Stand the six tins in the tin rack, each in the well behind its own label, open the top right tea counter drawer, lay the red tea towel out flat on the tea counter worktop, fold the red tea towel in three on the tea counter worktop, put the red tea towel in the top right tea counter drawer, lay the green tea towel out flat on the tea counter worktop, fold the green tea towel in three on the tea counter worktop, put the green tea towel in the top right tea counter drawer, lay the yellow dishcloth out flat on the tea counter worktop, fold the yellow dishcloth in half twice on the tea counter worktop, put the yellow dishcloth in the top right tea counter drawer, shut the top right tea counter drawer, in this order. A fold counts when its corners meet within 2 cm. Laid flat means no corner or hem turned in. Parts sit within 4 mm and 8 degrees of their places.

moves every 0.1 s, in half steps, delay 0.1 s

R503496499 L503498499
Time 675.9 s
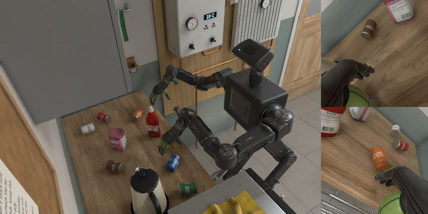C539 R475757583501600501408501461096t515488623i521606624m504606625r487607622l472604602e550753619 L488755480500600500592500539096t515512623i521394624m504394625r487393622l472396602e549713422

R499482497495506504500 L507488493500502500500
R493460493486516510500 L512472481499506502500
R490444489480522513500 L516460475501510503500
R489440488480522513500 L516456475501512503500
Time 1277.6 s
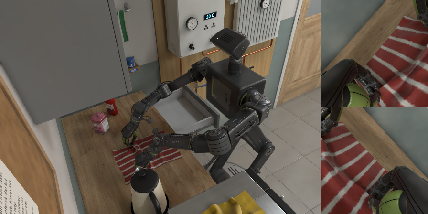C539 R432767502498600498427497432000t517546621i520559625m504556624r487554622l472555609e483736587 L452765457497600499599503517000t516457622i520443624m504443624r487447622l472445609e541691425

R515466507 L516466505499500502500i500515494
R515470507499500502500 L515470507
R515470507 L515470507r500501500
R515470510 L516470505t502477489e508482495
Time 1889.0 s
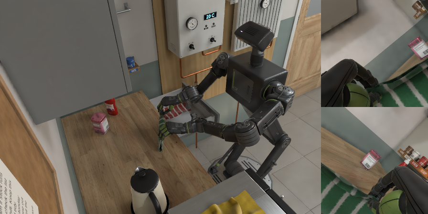C539 R479746538456590504410456498000t515542623i520557626m504556624r487551622l472553609e534759596 L478745492428569495570572498000t516457623i521442626m505443626r488450622l472448609e573697439

hold
hold
hold
hold
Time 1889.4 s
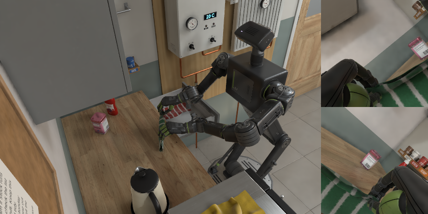C539 R479746538456590504410456498000t515542623i520557626m504556624r487551622l472553609e534759596 L478745492428569495570572498000t516457623i521442626m505443626r488450622l472448609e573697439

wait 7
B500501498
B501502492
B502504482
B503507473
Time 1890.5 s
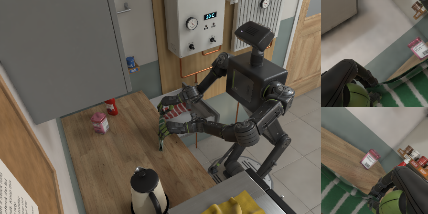C539 R479746539456590505410456499000t515542623i520557626m504556624r487551622l472553609e536759597 L477744494428569496569572497000t516457623i521442626m505443626r488450622l472448609e571697439

B505509464
B506511456
R503498499 B507513447
B507514440
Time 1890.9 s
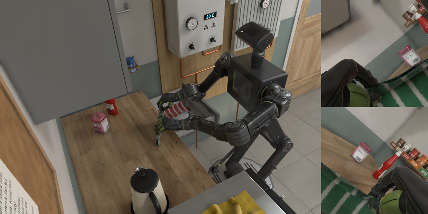C539 R479746550457590510411456510000t515542623i520557626m504556624r487551622l472553609e542759602 L472745505428569505569572489000t516457623i521442626m505443626r488450622l472448609e557697440

B508515435
B509517430
B510518425
B511519421
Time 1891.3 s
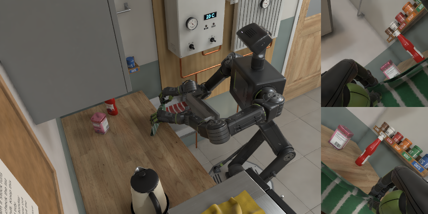C539 R482746570460590518414456528000t515542623i520556626m504556624r487551622l472553609e555759608 L465745527430569519565572476000t516457623i521442626m505443626r488450622l472448609e535697447

B511520419
B511520418
L503498499 B511519418
B511519420
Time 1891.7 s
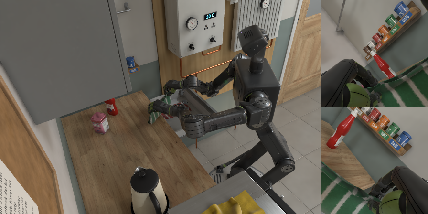C539 R490746592466590527424456548000t515542623i520556626m504556625r487551622l472553609e570759611 L464745554437569535557572461000t517457623i521442626m505443626r488450622l472448609e511697460

B510519422
B510518425
B509517429
B509516434
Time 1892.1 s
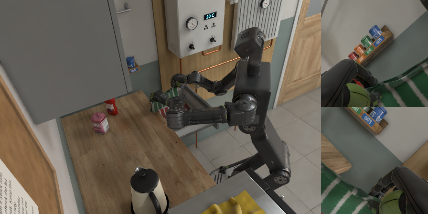C539 R502746611473590534437456564000t514542623i520556626m504556625r487551622l472553609e584759611 L468745580447569549547572448000t517457623i521442626m505443626r488450622l472448609e493697477

B508514440
B507512448
B505511456
B504509464
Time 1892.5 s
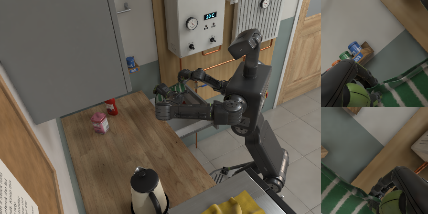C539 R514746623479590538449456574000t514542623i520556626m504556625r487551622l472553609e594759608 L475745598456569557537572441000t517457623i521442626m505443626r488450622l472448609e483697491

B503507472
B502504482
B501502491
hold
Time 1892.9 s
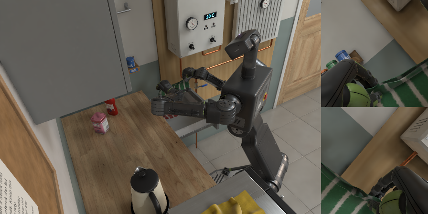C539 R520746627482590540454456577000t514542623i520556626m504556625r487551622l472553609e598759607 L479745605460569560533572439000t517457623i521442626m505443625r488450622l472448609e480697497

hold
hold
hold
hold
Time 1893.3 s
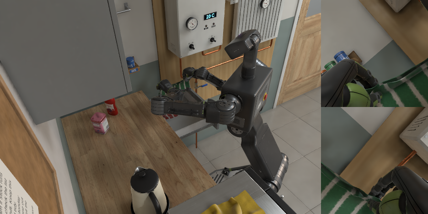C539 R520746627482590540454456578000t514542623i520556626m504556625r487551622l472553609e598759607 L480745606461569560532572439000t517457623i521442626m505443625r488450622l472448609e480697497

R508512495497500498500 L508512495498500499500
R515528491495500497500 L514528492495502497500
R518536490493502496500 L518536490492502497500
R516536489493502496500 L515534491492502497500e504510509
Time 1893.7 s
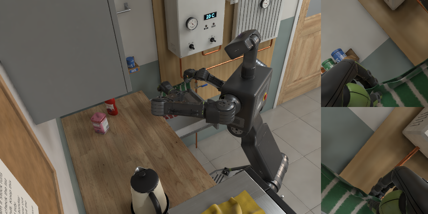C539 R523751626484592537454460579000t514542623i520556626m504556625r487551622l472553609e601761606 L482750604462572558533569436000t517457623i521442626m505443625r488450622l472448609e480700497

R514536490493502496500 L513534491493502496500
R511534490493502496500 L510534492493500496500
R508536491492500495500 L508536491493500496500
R505536492492500495500 L505536492492502497500
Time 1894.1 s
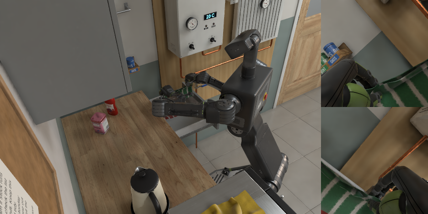C539 R525759624488594532453466582000t514542623i520556626m504556625r487551622l472553609e605764603 L484758603465576555535565432000t517457623i521442626m505443625r488450622l472448609e481703498

R504536493492500495500 L504536490490500496500e504508509
R503536495492500495500 L504534493490500496500e504506509
R503536495490500494500 L504534493492500495500e504506509
R503536495490500494500 L503536495490500494500
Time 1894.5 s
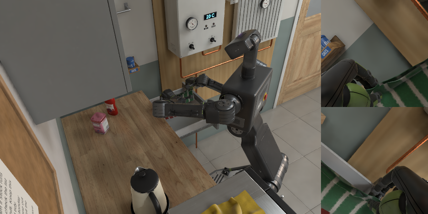C539 R526768622492596525452474584000t514542623i520556626m504556625r487551622l472553609e607765601 L485766601467581549536559428000t517457623i521442626m505443625r488450622l472448609e481705499

R503538495490500494500 L503538495489500495500
R502538497490500494500 L503538495489500495500
R501536498490500494500e506502499 L502536497489500495500
R501536498489500495500e504500500 L501534498490500494500
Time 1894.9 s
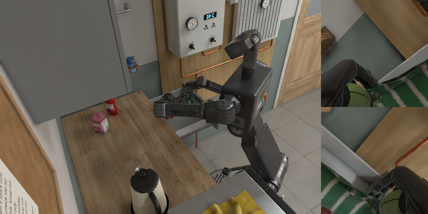C539 R526777621496598517451483585000t514542623i520556626m504556624r487551622l472553609e608766599 L485775601470586542539551423000t517457623i521442626m505443625r488450622l472448609e482707501

R501538498489500495500 L502536497488500493500
R501536498490500494500 L500534496489500495500
R502520497493500496500 L501520498492500497500
Le504498509
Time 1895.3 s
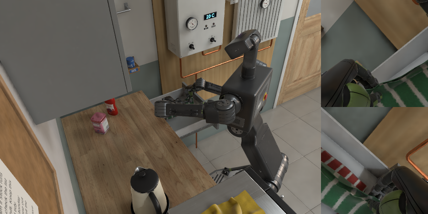C539 R526784621500599510450491586000t514542623i520556626m504556624r487551622l472553609e609767598 L485783600474590536540544420000t517457623i521442626m505443625r488450622l472448609e483709503

R501498498 Lt501477489
hold
R501498498
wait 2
R498506496498500499500 L499506494
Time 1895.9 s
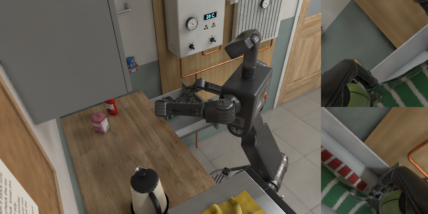C539 R526784621500599510450491586000t514542623i520556626m504556624r487551622l472553609e609767598 L485782600474590536540544420000t517457623i521442626m505443625r488450622l472448609e483708504

R494514491 L495516490498500499500
R495518490497500498500 L495520490497500498500
R497518489497500498500 L497516489497500498500
R502516489497502498500 L503516488497500498500e501502503
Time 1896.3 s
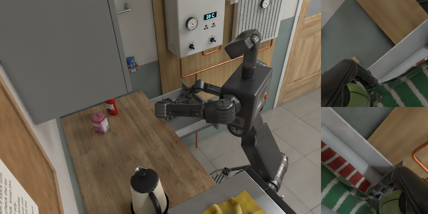C539 R525788619502600508450494587000t514542623i520556626m504556624r487551622l472553609e609767597 L484786599475591534541542419000t517457623i521442626m505443625r488450622l472448609e483710503

R506516487497500498500 L506514487497500498500
R508514486497500498500 L508512486497500498500
R508512484497500498500 L508512484497500498500
R509512482 L509514482497500498500
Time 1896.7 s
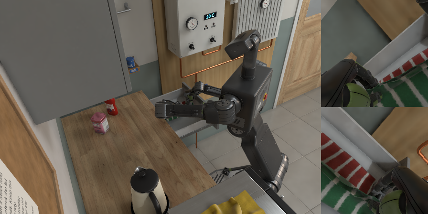C539 R526791617503600505451497587000t514542623i520556626m504556624r487551622l472553609e609769595 L485790596477592531542539418000t517457623i521442626m505443625r488450622l472448609e483711502

R509512482497500498500 L509512482497500498500
R508512484 L509512482
R508512484497500498500 L506512483496500500500
R509512482497500498500 L506512483496500500500
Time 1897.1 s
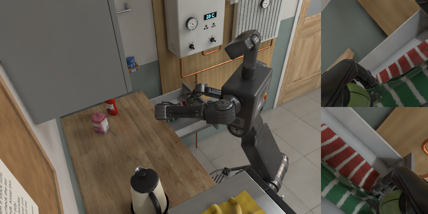C539 R528795613505600503451500587000t514542623i520556626m504556624r487551622l472553609e611770593 L487793592478593529542536417000t517457623i521442626m505443625r488450622l472448609e483712501

R509512482497500498500 L508510484497500498500
R508512484497500498500 L509512482497500498500e500518486
R508512484497500498500 L509512482497500498500e499520483
R509512482497500498500 L509510482497500498500
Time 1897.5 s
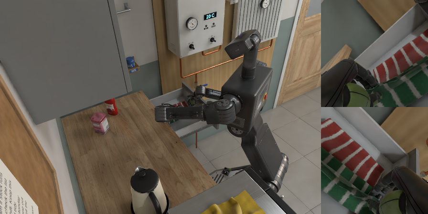C539 R529798610506600500451503587000t514542623i520556626m504556624r487551622l472553609e612771591 L489796589479594527542533416000t517457623i521442626m505443625r488450622l472448609e483715498

R509512482 L509510482497500498500
R508510484498500499500 L511510483497500498500
R509510482 L509512482497500498500
R509510482498500499500 L509510482496500500500
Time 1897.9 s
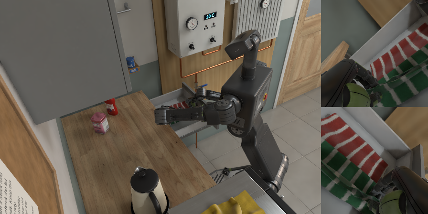C539 R531800606507600499451505587000t514542623i520556626m504556624r487551622l472553609e614772589 L490799585481595524543530415000t517457623i521442626m505443625r488450622l472448609e482716496

R509510482497500498500 L509510482496500500500
R509510482 L509510482497500498500
R509510482498500499500 L509510482497500498500
R509510482498500499500e508500498 L508510484497500498500
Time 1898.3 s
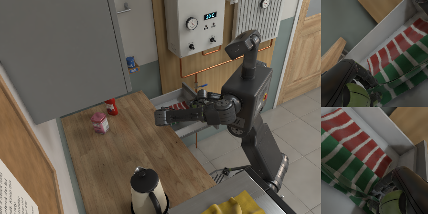C539 R533803602508600497451507587000t514542623i520556626m504556624r487551622l472553609e615772587 L492802581482596522543528414000t517457623i521442626m505443625r488450622l472448609e482717495

R509510482 L508510484495500497500
R510512485498500499500 L509510482495500497500
R508510484 L510510485494500499500
R505506489498500499500 L506506490
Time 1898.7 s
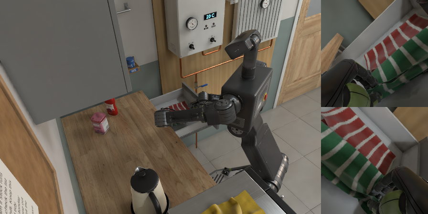C539 R534806599509600496451508587000t514542623i520556626m505556624r487551622l472553609e617772586 L494804578483597518544523413000t517457623i521442626m505443625r488450622l472448609e482717494

R503502495
hold
hold
L501498498
R503498499
hold
R503500499
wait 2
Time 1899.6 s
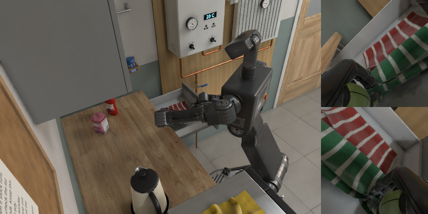C539 R535806598509599496451508587000t514542623i520556626m505556624r487551622l472553609e617773585 L494804577483597517544523413000t517457623i521442626m505443625r488450622l472448609e482717494

hold
R504498498t504522490i500485494m500494498 L502500497t501480491i499517494m500507497r500499500l500499500
R506500494t502509496i501493497m500499499r500505500l500505501 L504500493t500492496i500509496m499502498r500495500l500495500
R505500492t501495500i501502499m500504500r500509500l500508501 L505500492t498506501i500500499m499497500r500492500l500493500
R505500492t500490502i500505500m500505501r500509500l500509500 L505500492t498510502i500497500m500496500r500491500l500490500
R505500492t500486502i500510500m499509501r500510500l500510500 L505500492t498516502i500491500m500492500r500491500l500492500
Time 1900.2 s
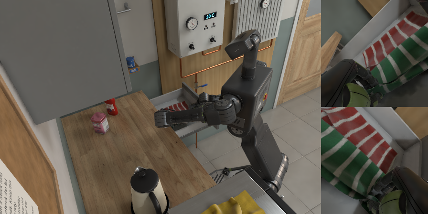C539 R536806597509599495451509587004t515539623i521557625m504559625r487558622l472559610e618773585 L494805576483597517544523413003t516460623i521442625m504441625r488444622l472442609e482718493

R505500492m500506500 L505500492t499510501i500494500m500495500r500493500l500493500
R505500492t500492500i500508500m500507500r500508500l500508500 L505500492t500509500i500492500m500493500r500491500l500491500
R505500492i500504500m500503500r500504500 L505500492t500503500i500496500m500496500r500494500l500494500
R505500492t500494499i500506500m500506500r500507500l500507500 L504498493t500506500i500493500m500493500r500492500l500492500
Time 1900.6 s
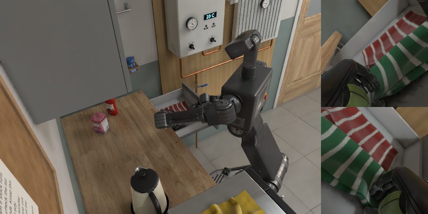C539 R537807595509599496451508587027t515526625i521568625m504567625r487568622l472569609e619773584 L495805574483597517544523413026t515474625i521433626m504433625r488433622l472431609e482718492

R505500492t500496500i500504500 L504498493t500504500i500496500m500496500r500496500l500496500
R505500492t500493500i500506500m500507500r500507500l500507500 L505500492t500507500i500493500m500493500r500493500l500493500
R504500493 L505500492
R503498495i500504500
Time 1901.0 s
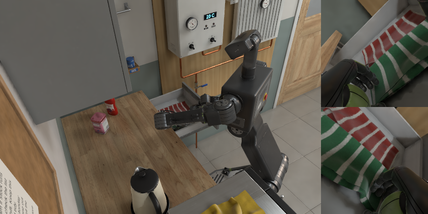C539 R537807594509599496451508587040t515520624i521574625m504574625r487575622l472577610e620773583 L496805573483597517544523413039t515480625i521426626m504426625r488425622l472423609e482719491

Rm500502500
R503490499 L501490498
R503480499 L501480498
R502466501 L503466499
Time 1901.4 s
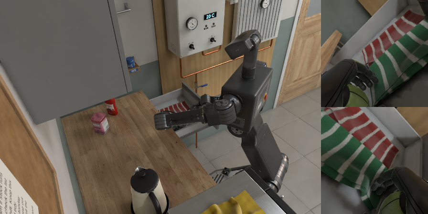C539 R538806593509599495451508587044t515517624i521577625m504576625r487577622l472579609e620773583 L496804572483597517544523413043t515482625i521424626m504424625r488423622l472422609e481718490

R500454500i500499500 L503452499
R501440498 L500440500
R503438499 L500438500e490456496
R503460499 L502458501e494468501
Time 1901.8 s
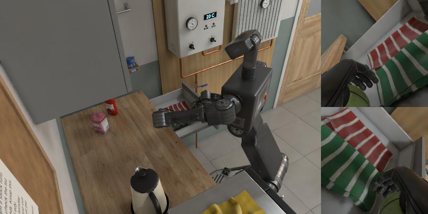C539 R538795594509599496451508587044t515517624i521576625m504577625r487577622l472579609e616773584 L496794572483597517544523413043t515482625i521424626m504424625r488423622l472422609e479710488

R501484498 Le497486501
hold
L501498498
R502494501499500502500t500499500i500501500m500501500r500501500l500501500 L501494498t500501500i500499500m500499500r500499500l501499500
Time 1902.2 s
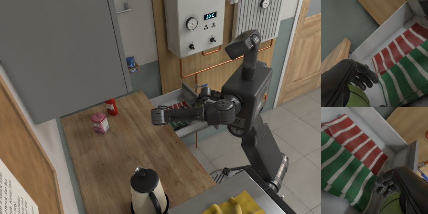C539 R538792593509599496451508587044t515517624i521576625m504577625r487577622l472579609e614773584 L496791573483597517544523413043t515482625i521424626m504424625r488423622l472422609e479708488

R497474508499498506500 L501474498
R493452515498494511500t500498500i500502500m500502500r500502500l500502500e491492522 L502450501t500502500i500499500m500498500r500499500l500498500
R491440518497492512500m500501500 L502440501r500499500
R490440520497492512500t500498500i500502500m500502500r500502500l500502500 L500440500t500502500i500498500r500498500l500498500e496454495
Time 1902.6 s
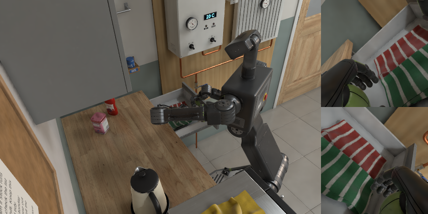C539 R536785596504600494448507585047t515516624i521577625m504578625r487578622l472581609e613772588 L496784573483597517544523413046t515483625i521423626m504422626r488422622l473420609e478703487

R488442519499492513500m500501500 L501440498m500499500l500499500e498454496
R488446519499492513500e491496511 L503442499l500499500e499454494
R488448519496488514500e492492521 L503442499501498498500e499460490
R488450519495486516500 L500442500504498500500e500466488
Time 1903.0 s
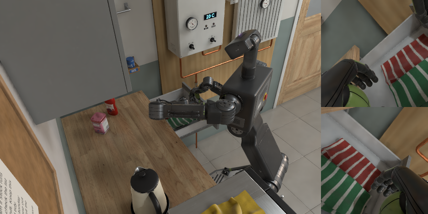C539 R533774600495600492442503581050t515515624i521579625m504579625r487579622l472582609e610770592 L496771572483597517544523413049t515485625i521421626m504421626r488420622l472419609e478693485

R489450521495484516500 L494444499506498501500e501466484
R489452521494484517500 L489444498508496503500
R487454520494484517500 L484444499509494501500
R488456519495484516500 L479446499509494501500
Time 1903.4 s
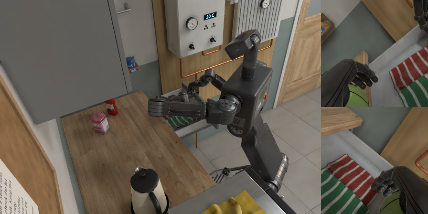C539 R530763604484598487433499574050t515515624i521579625m504579625r487579622l472582609e609768596 L494760573482596522546528416049t515485625i521421626m504421626r488420622l472418609e477687481

R487458520495486516500 L474446500510496504500
R488462519495486516500 L474450500510496504500
R493476512498492511500 L484468499e503484488
R498490503500498504500 Le503490499
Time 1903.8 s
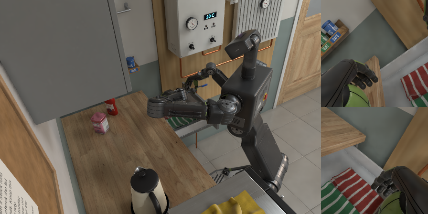C539 R526755608475595481425494566050t515515624i521579625m504579625r487579622l472582609e609766600 L489749573480594527548534419049t515485625i521421626m504421626r488420622l472418609e478683476

L501498498
hold
hold
B496499506
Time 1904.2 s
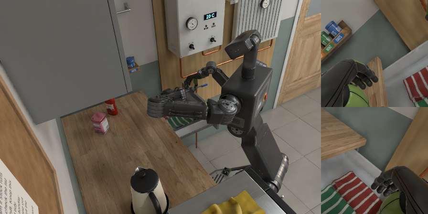C539 R526755608474595481425493566050t515515624i521579625m504579625r487579622l472582609e608767600 L488749573480594527548534419049t515485625i521421626m504421626r488420622l472418609e478683476

B490496519
B483492533
R509496496 L509494496502500501500 B477489545
B471487555
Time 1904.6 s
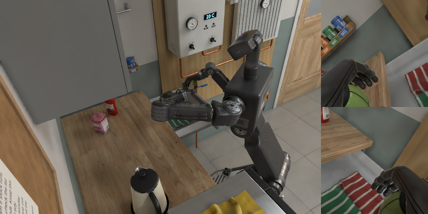C539 R525755600476595479420493559050t515515624i521579625m504579625r487579622l472582609e608767599 L490749562477594526555534424049t515485625i521421626m504421626r488420622l472418609e489683464

B467485564
B464483570
B462481574
B461481576
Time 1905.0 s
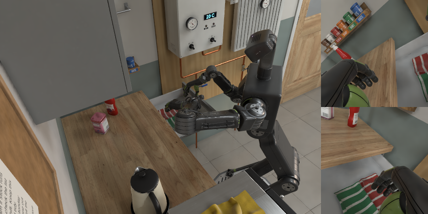C539 R525755582481595475409493542050t515515624i521579625m504579625r487579622l472582609e607767598 L500749537472594521569534437049t515485625i521421626m504421626r488420622l472418609e518683441

B462481574
B464483570
B468484564
B472487555
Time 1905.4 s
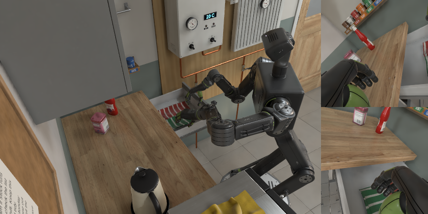C539 R530755564487595471403493522050t515515624i521579625m504579625r487579622l472582609e606767596 L514748514468594515581535453049t515485625i521421626m504421626r488420622l472418609e552683424

B477490544
B484493531
B491495518
hold
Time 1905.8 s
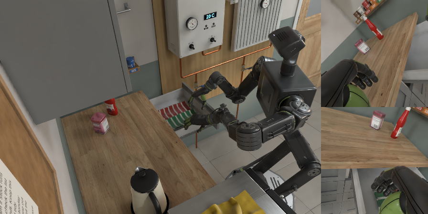C539 R534755556490595470401493512050t515515624i521579625m504579625r487579622l472582609e606767595 L523748505467594511585535461049t515485625i521421626m504421626r488420622l472418609e569683419

hold
hold
hold
hold
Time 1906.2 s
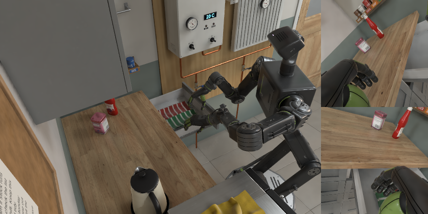C539 R532755556490595470401493512050t515515624i521579625m504579625r487579622l472582609e606767595 L522749505468594511586534461049t515485625i521421626m504421626r488420622l472418609e569683419

hold
hold
L500498500
hold
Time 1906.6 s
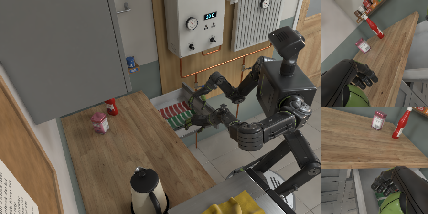C539 R533755556490595470401493512050t515515624i521579625m504579625r487579622l472582609e606767595 L522749505467594511586534461049t515485625i521421626m504421626r488420622l472418609e569683419

hold
Re499494513
Re494480548
Re489464574
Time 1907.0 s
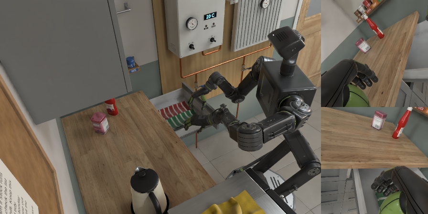C539 R533755556490595470401493512050t515515624i521579625m504579625r487579622l472582609e605765600 L522748505467594511586534461049t515485625i521421626m504421626r488420622l472418609e569683419

Re487454581
R502496501e485448578
Re485444573
Re485440566
